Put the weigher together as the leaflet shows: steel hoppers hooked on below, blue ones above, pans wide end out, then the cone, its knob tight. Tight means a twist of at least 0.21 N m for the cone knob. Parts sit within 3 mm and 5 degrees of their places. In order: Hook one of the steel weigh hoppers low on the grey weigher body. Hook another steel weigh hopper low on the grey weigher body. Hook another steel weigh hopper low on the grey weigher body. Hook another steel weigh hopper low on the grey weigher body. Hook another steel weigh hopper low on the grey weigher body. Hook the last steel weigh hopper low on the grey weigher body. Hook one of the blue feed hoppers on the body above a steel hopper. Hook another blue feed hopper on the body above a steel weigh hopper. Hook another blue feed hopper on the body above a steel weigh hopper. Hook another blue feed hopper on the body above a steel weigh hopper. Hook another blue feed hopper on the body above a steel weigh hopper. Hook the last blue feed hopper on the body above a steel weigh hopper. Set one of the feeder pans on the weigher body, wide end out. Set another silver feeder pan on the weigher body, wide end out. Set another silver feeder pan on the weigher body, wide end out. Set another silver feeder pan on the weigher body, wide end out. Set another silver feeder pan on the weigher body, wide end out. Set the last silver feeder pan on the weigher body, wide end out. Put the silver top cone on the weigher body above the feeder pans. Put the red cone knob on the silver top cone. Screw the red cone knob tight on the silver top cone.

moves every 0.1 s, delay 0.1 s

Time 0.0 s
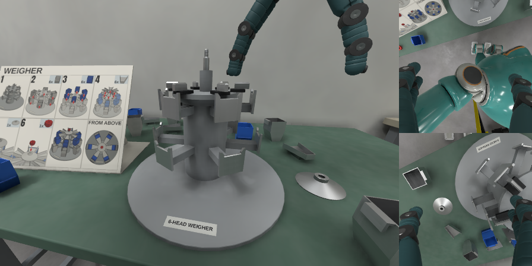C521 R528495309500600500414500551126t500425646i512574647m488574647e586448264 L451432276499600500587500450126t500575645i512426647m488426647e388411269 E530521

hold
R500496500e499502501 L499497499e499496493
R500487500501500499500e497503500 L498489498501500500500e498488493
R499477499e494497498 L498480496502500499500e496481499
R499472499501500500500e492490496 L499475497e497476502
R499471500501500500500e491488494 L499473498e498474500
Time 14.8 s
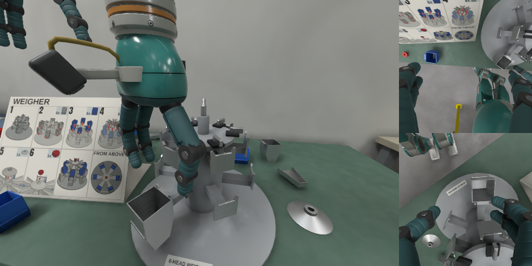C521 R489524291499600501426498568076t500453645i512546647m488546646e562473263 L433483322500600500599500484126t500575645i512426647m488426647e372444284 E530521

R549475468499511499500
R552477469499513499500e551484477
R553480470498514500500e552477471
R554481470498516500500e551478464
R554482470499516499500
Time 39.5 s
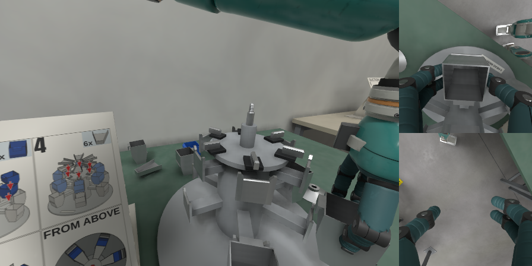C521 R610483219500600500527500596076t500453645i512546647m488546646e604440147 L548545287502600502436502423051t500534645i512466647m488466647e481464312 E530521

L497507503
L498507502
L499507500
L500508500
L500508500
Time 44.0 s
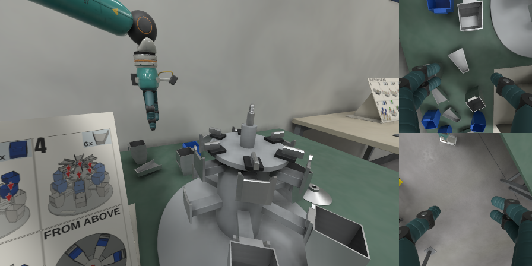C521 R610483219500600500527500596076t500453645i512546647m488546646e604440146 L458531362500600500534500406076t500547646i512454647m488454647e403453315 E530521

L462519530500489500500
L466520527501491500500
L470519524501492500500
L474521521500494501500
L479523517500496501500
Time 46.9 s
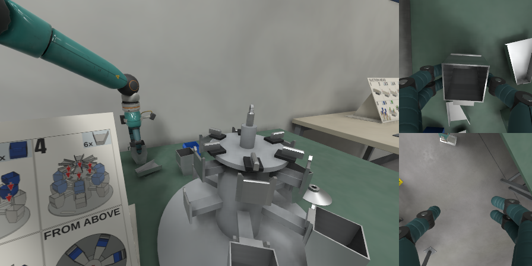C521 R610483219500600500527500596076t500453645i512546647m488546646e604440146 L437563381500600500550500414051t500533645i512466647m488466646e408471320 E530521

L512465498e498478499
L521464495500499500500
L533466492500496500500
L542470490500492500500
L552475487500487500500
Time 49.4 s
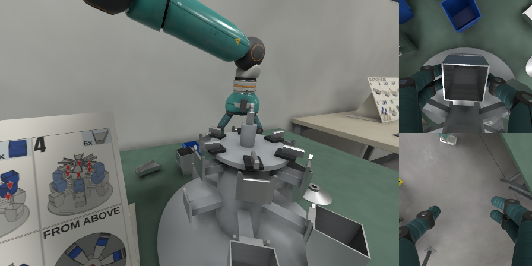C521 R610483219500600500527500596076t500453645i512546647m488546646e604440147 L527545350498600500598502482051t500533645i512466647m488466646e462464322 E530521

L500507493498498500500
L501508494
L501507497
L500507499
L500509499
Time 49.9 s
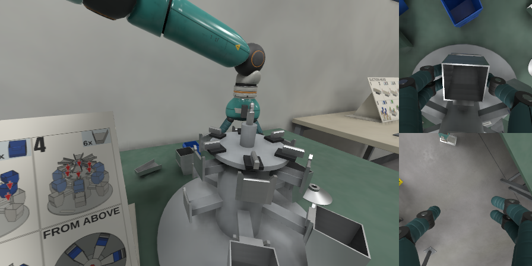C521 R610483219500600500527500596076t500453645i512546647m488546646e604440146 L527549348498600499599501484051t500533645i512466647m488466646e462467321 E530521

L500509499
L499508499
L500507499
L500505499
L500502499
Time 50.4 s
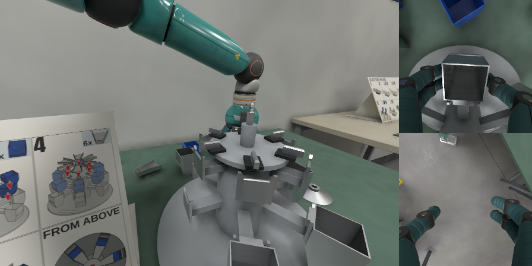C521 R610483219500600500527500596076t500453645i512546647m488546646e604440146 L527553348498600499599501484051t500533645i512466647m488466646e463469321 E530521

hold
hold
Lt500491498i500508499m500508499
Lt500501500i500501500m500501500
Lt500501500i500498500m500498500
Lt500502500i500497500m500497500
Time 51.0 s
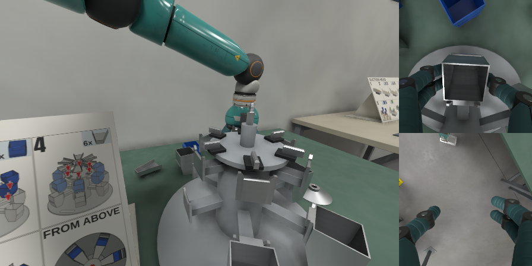C521 R610483219500600500527500596076t500453645i512546647m488546646e604440147 L527553348498600499599501484053t500535645i512465647m488465647e463469321 E530521

Lt500503500i500496500m500496500
Lt500509500i500493500m500492500
Lt500511500i500491500m500491500
L500496500
L500484500
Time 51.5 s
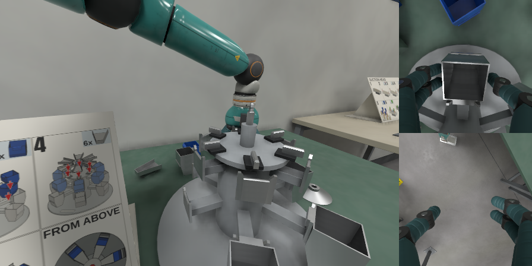C521 R610483219500600500527500596076t500453645i512546647m488546646e604440147 L527553348498600499599501484071t500544645i512456647m488456647e463469321 E530521

L499471501500498500500m500499500e496480500
L493465503500490500500e490475501
L485466506500480500500e483476502
L476476508500469499500e476481504
L471485510500461499500e473485503
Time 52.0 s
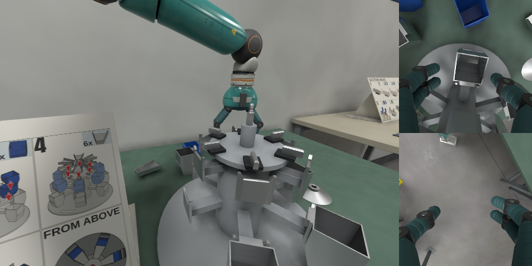C521 R610483219500600500527500596076t500453645i512546647m488546646e604440147 L522538349499600499600501506076t500547645i512454647m488454647e455457323 E530521

L470495511500459500500e475490503
L471499511500458500500e477492502
L473504509500458499500
L475503510501458499500
L474508509500458500500
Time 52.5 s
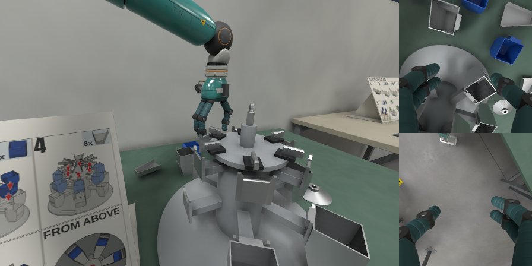C521 R610483219500600500527500596076t500453645i512546647m488546646e604440146 L507536355501600499566500575076t500547645i512454647m488454647e442454324 E530521

L474509509500458500500
L474511510500458500500
L474513510500459500500e488499500
L474516510501459500500
L476518510501463500500
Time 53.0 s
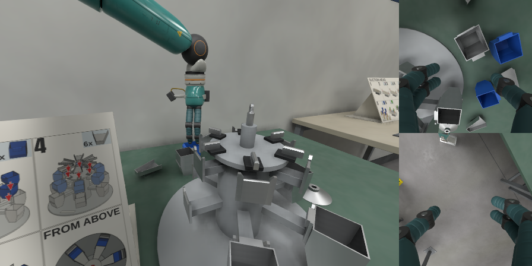C521 R610483219500600500527500596076t500453645i512546647m488546646e604440147 L493542361501600500493500600076t500547645i512454647m488454647e434453324 E530521

L481522508500472500500
L487522505500482500500
L494514502500491500500
hold
hold
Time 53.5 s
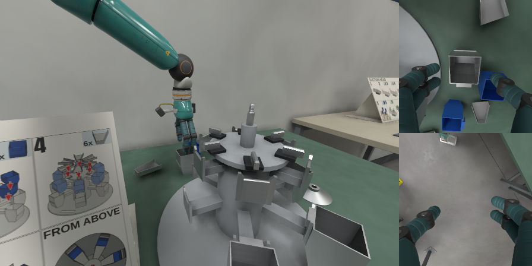C521 R610483219500600500527500596076t500453645i512546647m488546646e604440146 L485552364501600500455500589076t500547645i512454647m488454647e433457324 E530521

hold
L502512499500501501500t500494500i500505500m500505500
L504523499
L503527499m500505500
L501523500t500495500i500505500m500505500
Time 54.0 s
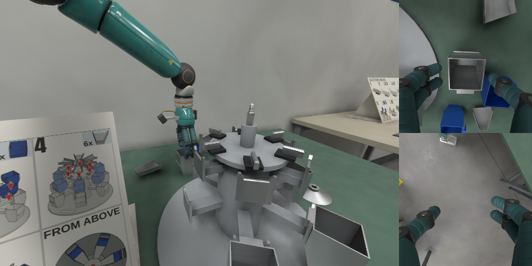C521 R610483219500600500527500596076t500453645i512546647m488546646e604440147 L486559363500600500456500590066t500542645i512458647m488459647e436462325 E530521

L500514499t500495500i500505500m500505500
L500504500t500495500i500505500m500505500
Lt500495500i500505500m500505500
Lt500501500i500505500m500505500
Lt500501500i500505500m500505500
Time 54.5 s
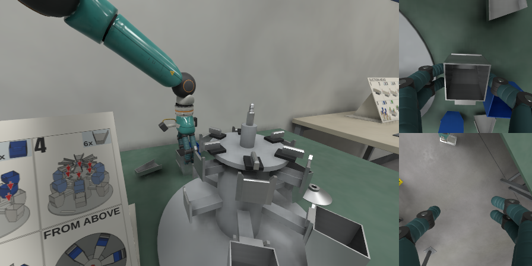C521 R610483219500600500527500596076t500453645i512546647m488546646e604440146 L486563363500600500456500590055t500537645i512465647m488465647e436464325 E530521

Li500505500m500501500
Lt500497500i500502500m500502500
Lt500489499i500506499m500506499
Lt500483497i500511498m500512498
Lt500482496i500513497m500514497
L500498500t500481496i500515497m500515497
L500486499500502500500m500515497
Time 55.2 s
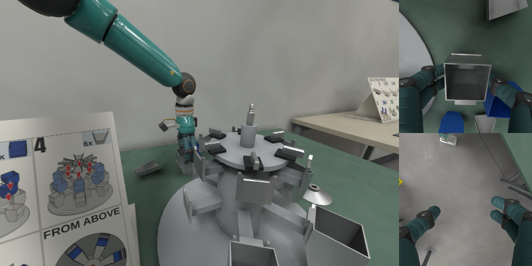C521 R610483219500600500527500596076t500453645i512546647m488546646e604440147 L486563363500600500456500590051t500535645i512467647m488467647e436464325 E530521

L500472498500506500500
L501463495500517500500
L501461488500529501500
L500466478500537501500
L501475469500540500500e484478494
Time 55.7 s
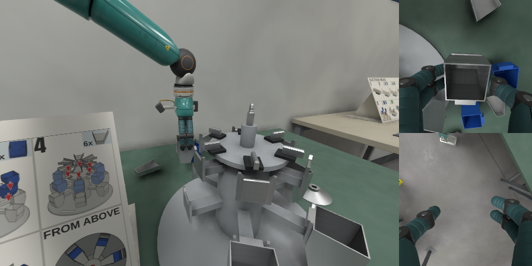C521 R610483219500600500527500596076t500453645i512546647m488546646e604440146 L486545358499600501495499600051t500535645i512467647m488468647e429453323 E530521

L503483465500540500500
L505487465500538501500
L507493466500532501500
L508499470500526500500
L506509480499518500500
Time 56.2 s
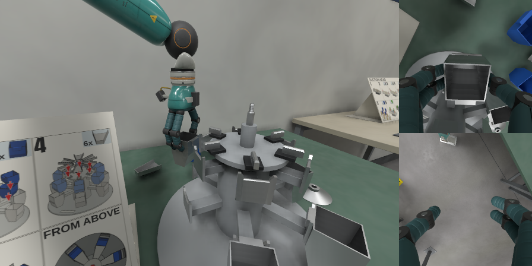C521 R610483219500600500527500596076t500453645i512546647m488546646e604440147 L489540339500600502558498582051t500535645i512467647m488468647e425447321 E530521

L504516489499510500500
L502513495
hold
hold
hold
L502502499499499499500
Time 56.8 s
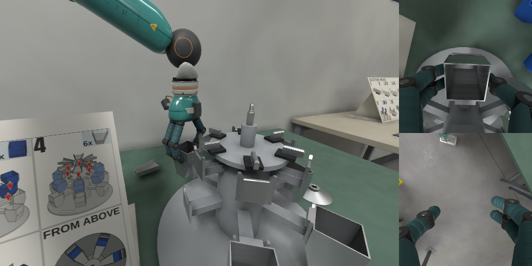C521 R610483219500600500527500596076t500453645i512546647m488546646e604440146 L490545336500600502565499576051t500535645i512467647m488468647e426449322 E530521

L505506497
L504508497499499500500
L502507499
L500507500
L500508500
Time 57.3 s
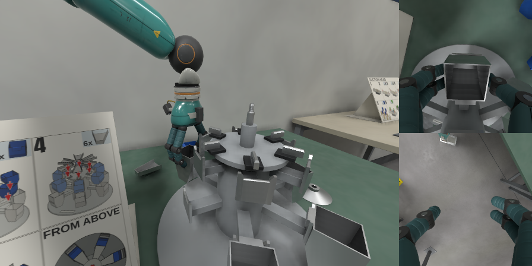C521 R610483219500600500527500596076t500453645i512546647m488546646e604440147 L492548336501600500563499577051t500535645i512467647m488468647e428452323 E530521

L500509499
L500508499
L500506500
L500505500
hold
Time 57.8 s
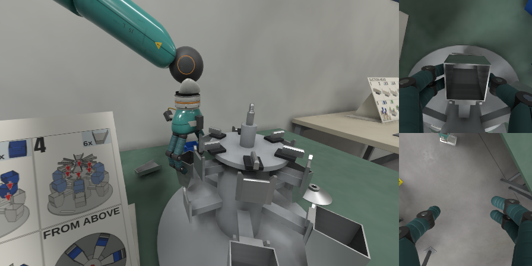C521 R610483219500600500527500596076t500453645i512546647m488546646e604440146 L492553335501600500563499577051t500535645i512467647m488468647e429454323 E530521

hold
Lt500486497i500512498m500511498
Lt500495499i500504499m500504499
Lt500501500i500499500m500499500
Lt500502500i500498500m500498500
Lt500503500i500497500m500497500
Lt500504500i500496500m500496500
Lt500511500i500488500m500489500
L500497500t500508500
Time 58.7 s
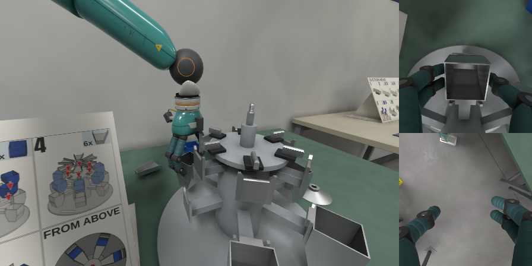C521 R610483219500600500527500596076t500453645i512546647m488546646e604440147 L491553335501600500563499577060t500540645i512463647m488463647e429454324 E530521

L500486500i500493500e499489497
L499474501500499500500
L493468503500497500500
L483470504500492500500m500499500
L469478509500483500500
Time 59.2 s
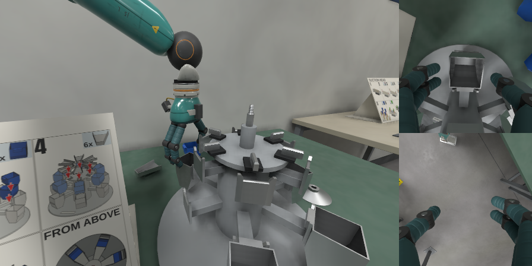C521 R610484219500600500527500596076t500453645i512546647m488546646e604440147 L489542336501600500561499579075t500547645i512455647m488455647e423447321 E530521

L455488513500475500500
L447497514500468500500
L444502512499463500500
L443505507499460500500e461498481
L445506501500461501500
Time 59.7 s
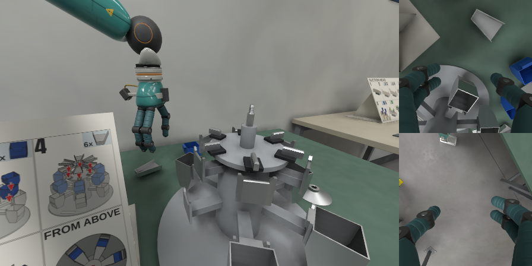C521 R610483219500600500527500596076t500453645i512546647m488546646e604440146 L463538343501600500508500600075t500547645i512455647m488454647e401445312 E530521

L448507494500463501500
L451510489500465500500
L456511488500469500500
L460512488499473500500
L464513489500478500500
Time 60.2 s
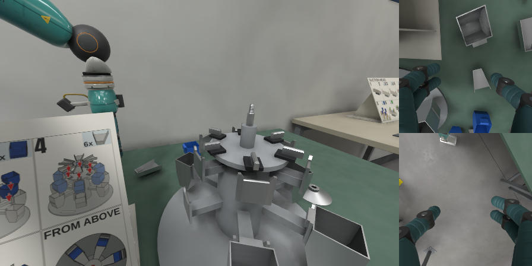C521 R610483219500600500527500596076t500453645i512546647m488546646e604440146 L436543339500600500445500584075t500547645i512455647m488454647e382448299 E530521

L469513490500482500500
L475516492500487501500
L481517494500492501500
L490511497
L497504500500499500500
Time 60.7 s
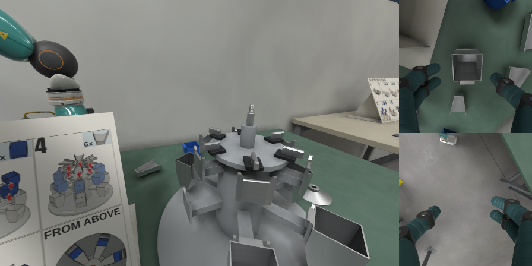C521 R610483219500600500527500596076t500453645i512546647m488546646e604440147 L422551334500600500425500566075t500547645i512455647m488454647e377449294 E530521

hold
hold
L503511501500499500500t500496500i500503499m500504500
L505523503500497499500t500495500i500504499m500505500
L503527502t500495500i500505500m500505500
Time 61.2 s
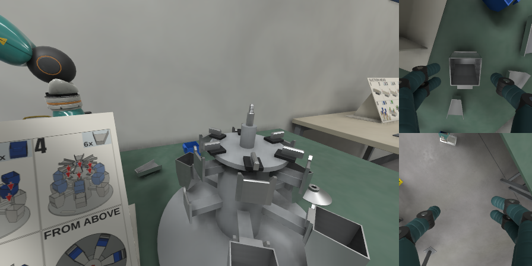C521 R610483219500600500527500596076t500453645i512546647m488546646e604440147 L423555335500600500424500565072t500545645i512456647m488456647e380450298 E530521

L501523501500499500500t500495500i500505500m500505500e507509512
L500513500t500495500i500505500m500505500
Lt500495500i500505500m500505500
Lt500495500i500505500m500505500
L500500500t500495500i500505500m500505500
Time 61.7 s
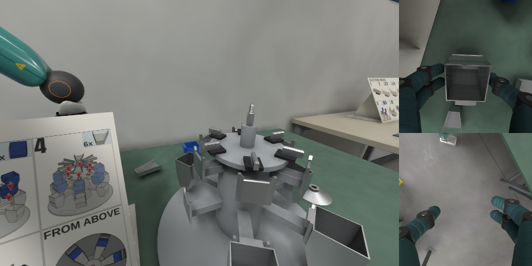C521 R610483219500600500527500596076t500453645i512546647m488546646e604440146 L423563335500600500423500563058t500538645i512463646m488463647e382453301 E530521

Lt500501500i500505500m500505500
Li500505500m500505500
Lt500493499m500504499
Lt500484497i500507498m500507498
Lt500478495i500511497m500511497
Lt500481496m500512498
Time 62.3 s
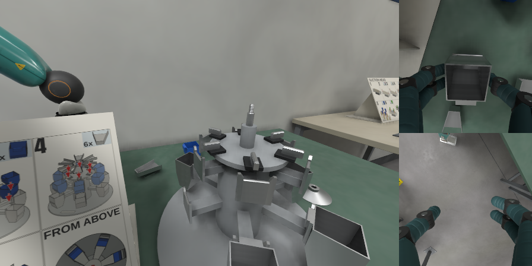C521 R610483219500600500527500596076t500453645i512546647m488546646e604440146 L423563335500600500423500564051t500535645i512467646m488467646e382453301 E530521

L501498500t500481496i500514498m500514498
L501486500t500482496
L503472501m500515497
L509464503500501500500
L517461505500503500500
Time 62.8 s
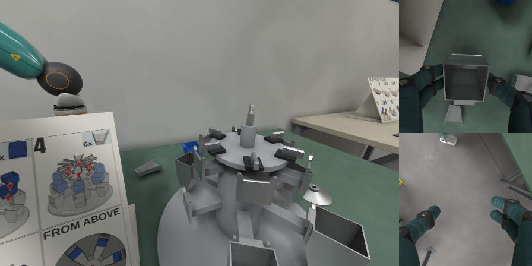C521 R610483219500600500527500596076t500453645i512546647m488546646e604440146 L424555335500600500423500564051t500534645i512466647m488466647e379450297 E530521

L528462508500505500500
L539464511500507500500
L548467511500508500500
L553469509500510500500
L555468499500511500500e531488522
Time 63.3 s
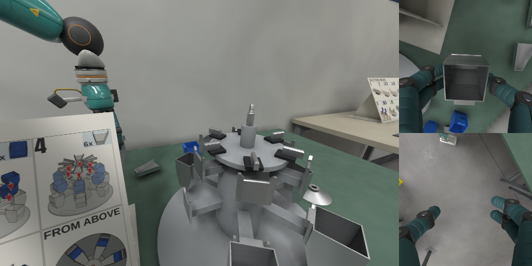C521 R610483219500600500527500596076t500453645i512546647m488546646e604440146 L444536340500600500432500573051t500534645i512466647m488466647e388447304 E530521

L553468487500511500500
L547470472500511500500
L540477460500511500500
L535491455500511500500
L530505455499510500500
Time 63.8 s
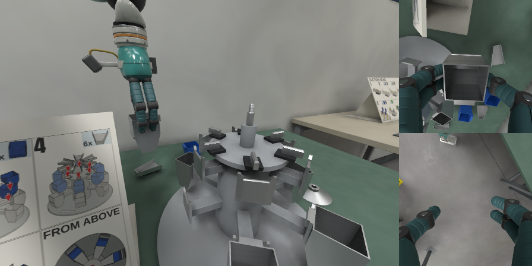C521 R610483219500600500527500596076t500453645i512546647m488546646e604440147 L469521327500600501449499586051t500534645i512466647m488466647e401441311 E530521

L524515458499509500500e524497511
L519521462500507500500
L515524466500506499500
L512526471499506499500
L510525477499505500500
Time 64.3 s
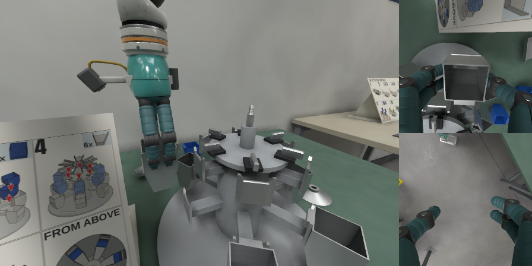C521 R610484219500600500527500596076t500453645i512546647m488546646e604440147 L480532306499600501462499592051t500534645i512466647m488466647e414444317 E530521

L507525482499504500500
L505524488
L503522492e513511506
L501513496e508505503
hold
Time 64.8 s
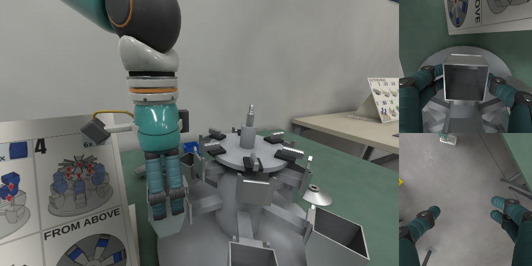C521 R610483219500600500527500596076t500453645i512546647m488546646e604440146 L483545298499600500466500594051t500534645i512466647m488466647e423450321 E530521

hold
hold
hold
L502502504
L504506506499499500500
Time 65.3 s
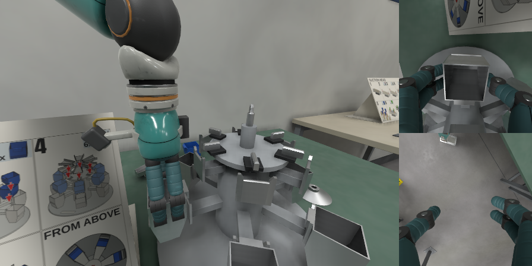C521 R610483219500600500527500596076t500453645i512546647m488546646e604440146 L483545298500600500466500594051t500534645i512466647m488466647e423450321 E530521

L503507504
L501507501
L500508500
L500508500
L501508500
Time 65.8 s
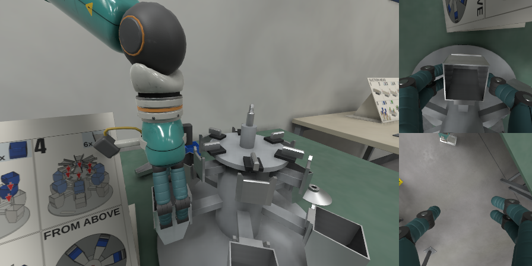C521 R610483219500600500527500596076t500453645i512546647m488546646e604440146 L484550300500600499465501594051t500534645i512466647m488466647e425453322 E530521

L500508500
L500507500
L500505500
Li500515497
hold
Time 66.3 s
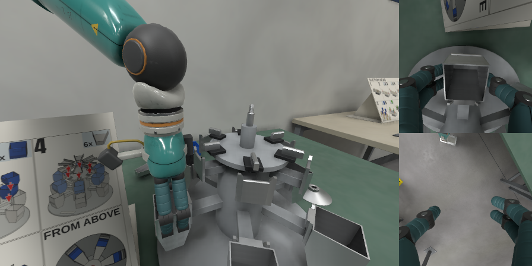C521 R610483219500600500527500596076t500453645i512546647m488546646e604440146 L485553300500600499465501594051t500534645i512466647m488467647e426455323 E530521

hold
Lt500491499i500508499m500507499
Lt500500501i500500501m500501500
Lt500501500i500498500m500498500
Lt500502500i500497500m500497500
Lt500503499i500496499m500496500
Lt500508500i500493500m500493500
L500500500t500510500i500491500m500490500
hold
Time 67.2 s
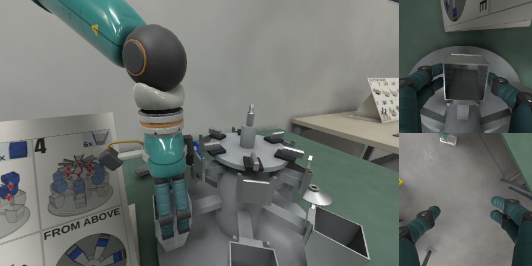C521 R610483219500600500527500596076t500453645i512546647m488546646e604440147 L485553300500600499465501594064t500541646i512460647m488460647e425455323 E530521

hold
hold
L500486500
L500471501
L499463503e487475492
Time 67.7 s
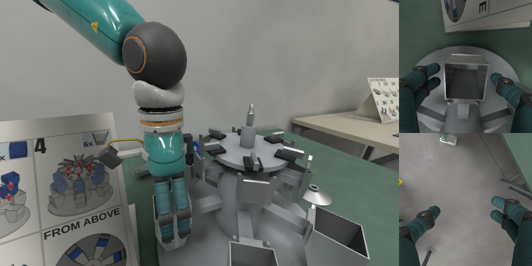C521 R610483219500600500527500596076t500453645i512546647m488546646e604440146 L485549300500600499465501594076t500547646i512455647m488454647e423452322 E530521

L496461506500499500500e484474490
L490460516500494500500
L483463528499489500500
L475472540500484500500
L468483548500480501500
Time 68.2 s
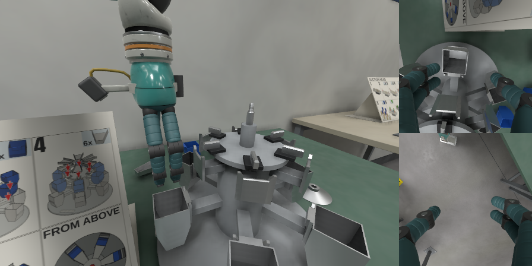C521 R610483219500600500527500596076t500453645i512546647m488546646e604440146 L479528309500600499454501589076t500547646i512454647m488454647e407442314 E530521

L463492550500477501500
L459499548500475501500e469503484
L453506542501474500500e472504483
L448512534501474500500
L444519521501473501500
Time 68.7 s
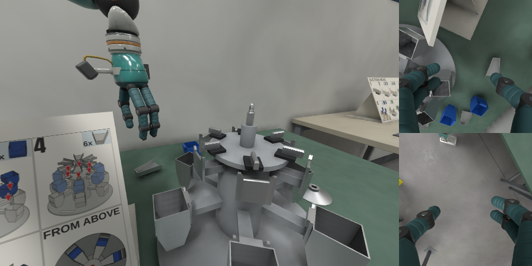C521 R610483219500600500527500596076t500453645i512546647m488546646e604440146 L457527334501600499420501559076t500547646i512454647m488454647e390445305 E530521

L442522508501472501500
L440521496501473501500
L442519487500474500500
L445517480500476500500
L448516477501479500500
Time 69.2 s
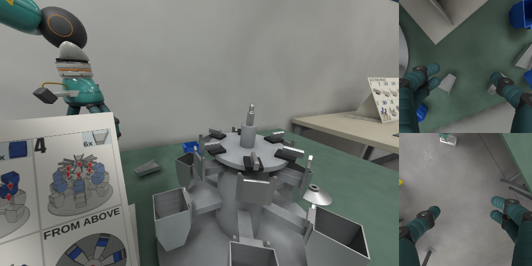C521 R610483219500600500527500596076t500453645i512546647m488546646e604440146 L425538335501600499401501512076t500547646i512454647m488454647e372448287 E530521

L453515476501482500500e477503460
L457514477500484501500e482504464
L461514479500487501500e486503469
L464514480500491500500
L468514482500496500500
